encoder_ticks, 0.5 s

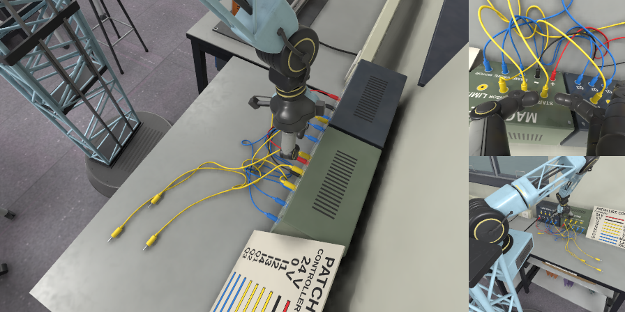R joints 35 71 40 91 -85 30 -35, 856 -97 163, 33 -1 -94, 3 100 0, 25, tips 0 -25 158, 30 124 158, 0 23 160, -30 124 157. Torso joints 853. Camera 811 -469 712, -15 44 -89, 93 37 3
2444,2852,2504,3082,1077,2387,1654,25,0,-25,158,30,124,158,0,23,160,-30,124,157,853

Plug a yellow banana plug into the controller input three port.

2485,2786,2467,3178,1059,2384,1905,25,0,-25,157,30,125,157,0,23,161,-30,125,156,853
